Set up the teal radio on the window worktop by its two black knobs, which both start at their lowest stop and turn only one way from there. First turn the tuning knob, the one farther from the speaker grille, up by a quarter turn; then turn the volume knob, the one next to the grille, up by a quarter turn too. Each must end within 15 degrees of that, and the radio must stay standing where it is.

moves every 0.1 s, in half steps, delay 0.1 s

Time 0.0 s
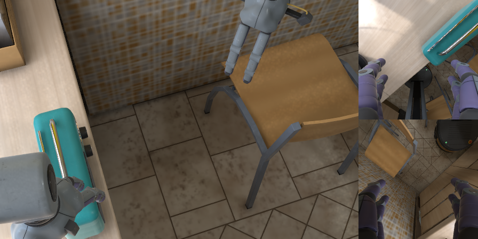C564 R550720399500600500456500410151t522413676i522587676m478587676r478413676e646652354 L457709289500600500545500590151t522588676i522412676m478412676r478588676e466673188

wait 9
R498500499t500501500i500499500m500499500r500501500
R491502496498500506500t500509500i500491500m500491500r500509500
R482506492496500514500t500512500i500488500m500488500r500512500
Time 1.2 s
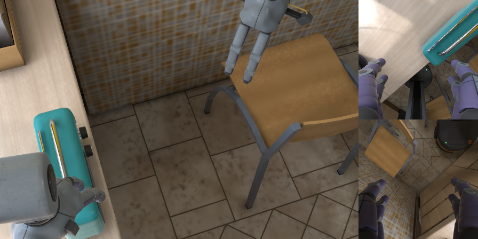C564 R550720399500600500456500410151t522413676i522587676m478587676r478413676e646652354 L457709289500600500545500590151t522588676i522412676m478412676r478588676e466673188

R477510488495500517500t500511500i500489500m500489500r500511500
R474510484495500517500t500507499i500490499m500490499r500510499
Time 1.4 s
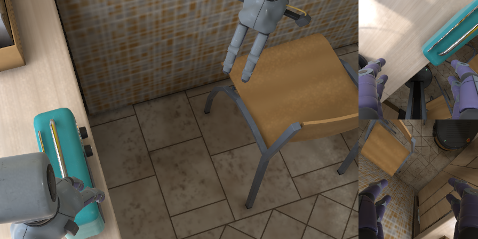C564 R548721398496600498456497410139t522421676i522579676m478579676r478421676e647653354 L457709289500600500545500590151t522588676i522412676m478412676r478588676e466673188

R469512482494500519500t500505500i500489500m500489500r500511500
R466514483493500521500t500505500i500489500m500489500r500511500
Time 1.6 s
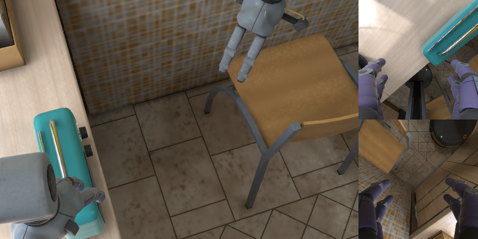C564 R545722396489599496456492411127t522427676i522573676m478573676r478427676e648653353 L457709289500600500545500590151t522588676i522412676m478412676r478588676e466673188

R465514485492500525500t500507500i500488500m500488500r500512500
R463514484491500526500t500508500i500489500m500489500r500511500
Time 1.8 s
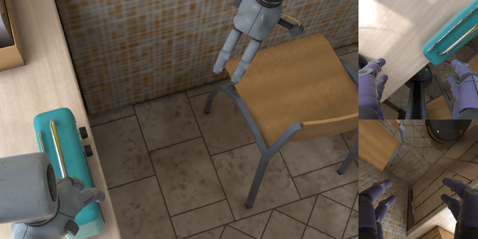C564 R541723394482598494457486411117t522429676i522566676m478566676r478434676e649654353 L457709289500600500545500590151t522588676i522412676m478412676r478588676e466673188

R462514481491500526500t500508500i500489500m500489500r500511500
R459514478493500527500t500508500i500488500m500488500r500512500
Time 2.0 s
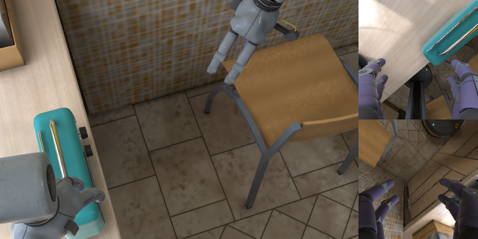C564 R536725392472596490459479411104t522435676i522558676m478558676r478442676e650655352 L457709289500600500545500590151t522588676i522412676m478412676r478588676e466673188

R455518478492500529500t500509500i500488500m500488500r500512500
R453522478490500528500t500509500i500488500m500488500r500512500
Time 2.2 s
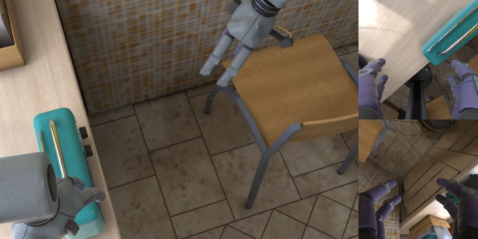C564 R531726390463592487461472412093t522440676i522552676m478552676r478448676e651656352 L457709289500600500545500590151t522588676i522412676m478412676r478588676e466673188

R455524478489500530500t500509500i500488500m500488500r500512500
R456524481491500531500t500510500i500489500m500489500r500511500
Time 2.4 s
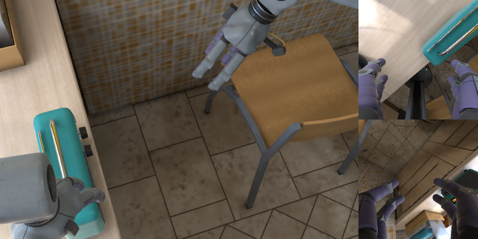C564 R526729387453587484464465413080t522446676i522544676m478544676r478456676e651658352 L457709289500600500545500590151t522588676i522412676m478412676r478588676e466674188

R455522478491502531500t500512500i500495500m500495500r500505500
R453522473491502531500t500512500i500496500m500496500r500504500
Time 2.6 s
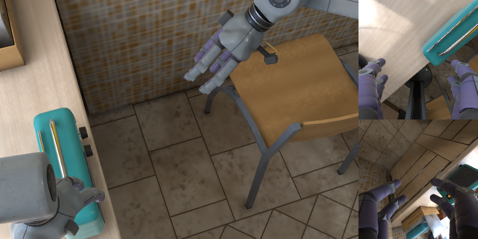C564 R520731385444581481469458415067t522451676i522537676m478537676r478463676e652660352 L457709289500600500545500590151t522588676i522412676m478412676r478588676e466674188

R452522475490500533500t500503500
R450522474490500533500t500507499i500486497m500486497r500514497
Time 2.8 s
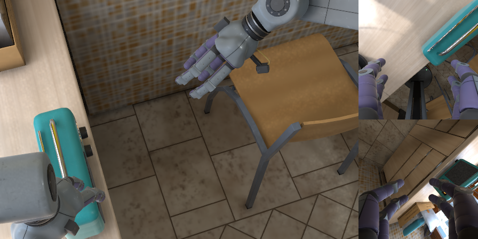C564 R515733382435573478473452417057t522460676i522535676m478535676r478465676e652662353 L457709289500600500545500590151t522588676i522412676m478412676r478588676e466673188

R450522479491500531500t500504500i500499500m500499500r500501500
R451522477489500530500t500509499i500491498m500491498r500509498
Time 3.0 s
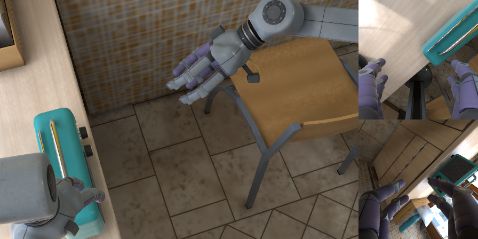C564 R509735380427564475480445419051t522461676i522532676m478532676r478468676e651666354 L457709289500600500545500590151t522588676i522412676m478412676r478588676e466673188

R456522476489500530500t500502500i500506501m500506501r500494501
R458520477491502531500
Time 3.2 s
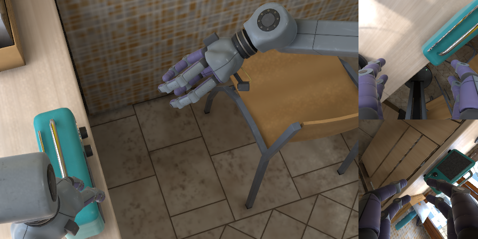C564 R503737377421554472487440421043t522466676i522529675m478529675r478471675e650670355 L457709289500600500545500590151t522588676i522412676m478412676r478588676e466673188

R459520480492502529500
R459520480492502529500
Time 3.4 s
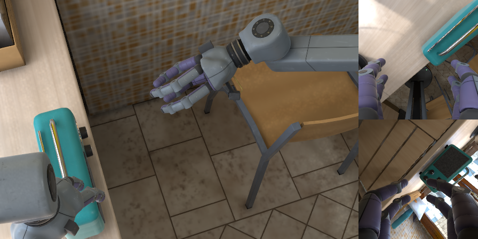C564 R499739375415544471494436423044t522467675i522531675m478531675r478469675e648673357 L457709289500600500545500590151t522588676i522412676m478412676r478588676e466673188

R459518480493502527500
R459518480493502525500
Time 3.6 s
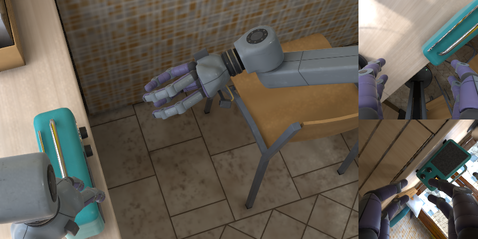C564 R494741372411534469500433426047t522467676i522533676m478533676r478467676e645677358 L457709289500600500545500590151t522588676i522412676m478412676r478588676e466673188

R462516481492502525500
R467518481492502523500
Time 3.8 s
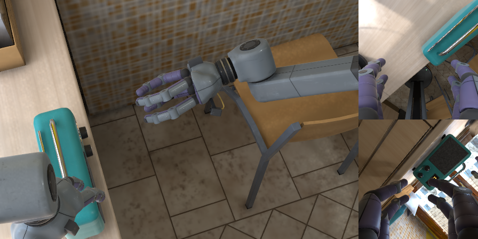C564 R489743370408524469507431428047t522467676i522533676m478533676r478467676e642680360 L457709289500600500545500590151t522588676i522412676m478412676r478588676e466673188

R470516485493502521500
R471516485494502519500
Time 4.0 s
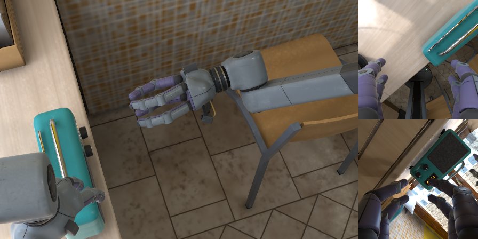C564 R485744368406515468513430430047t522467676i522533676m478533676r478467676e638683361 L457709289500600500545500590151t522588676i522412676m478412676r478588676e466673188

R473514486495502515500
R477510488496500514500
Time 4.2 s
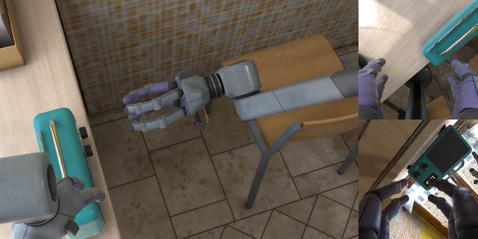C564 R482746367405507468518429432047t522467676i522533676m478533676r478467676e634686363 L457709289500600500545500590151t522588676i522412676m478412676r478588676e466673188

R486504492
hold
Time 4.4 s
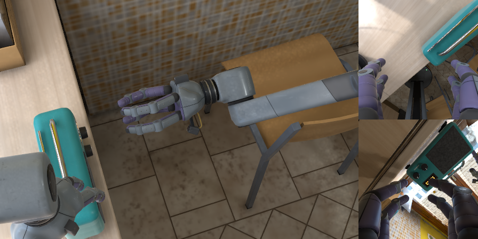C564 R479747365405502468522429433047t522467676i522533676m478533676r478467676e631689363 L457709289500600500545500590151t522588676i522412676m478412676r478588676e466673188

hold
hold
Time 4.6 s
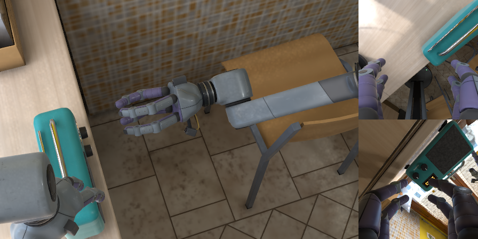C564 R479747365405501468522429433047t522467676i522533676m478533676r478467676e630689363 L457709289500600500545500590151t522588676i522412676m478412676r478588676e466673188

R494502498502496496500t500503500i500496500m500496500r500504500
R487504494503492493500t500504500
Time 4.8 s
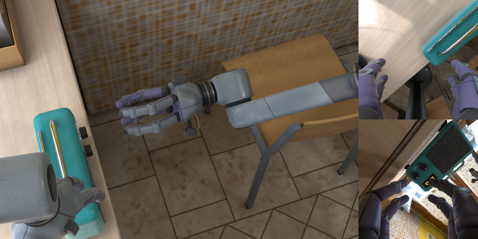C564 R479747365405501468522429433047t522467676i522533676m478533676r478467676e630689363 L457709289500600500545500590151t522588676i522412676m478412676r478588676e466673188

R483504493503488488500t500504500i500496500m500496500r500504500
R484506491504486486500t500507498i500489497m500489497r500511497
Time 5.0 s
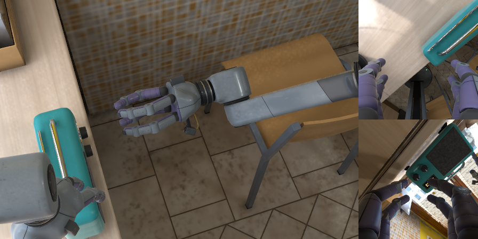C564 R478748365406504465522429433042t522469676i522531676m478531676r478469676e629690364 L457709289500600500545500590151t522588676i522412676m478412676r478588676e466673188

R482506490506484485500t500501500i500499500m500499500r500501500
R480510491505482485500t500507498i500489497m500489497r500511497
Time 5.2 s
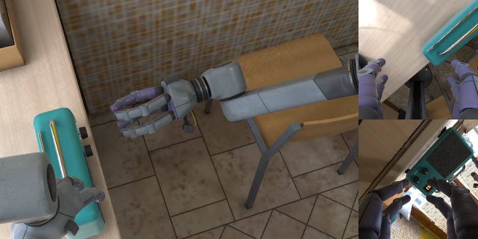C564 R476749364409509461522429433036t522472675i522527675m478527675r478473675e627690364 L457709289500600500545500590151t522588676i522412676m478412676r478588676e466673188

R475508492505482483500t500498502i500504502m500504502r500496502
R474508489505482483500
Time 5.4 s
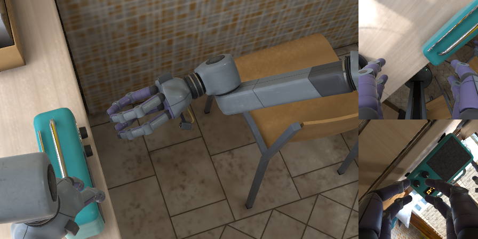C564 R474750362412515455522429433031t522474675i522524675m478524675r478476675e624691365 L457709289500600500545500590151t522588676i522412676m478412676r478588676e466673188

R477508488505482483500
R478510490507482483500t500498500
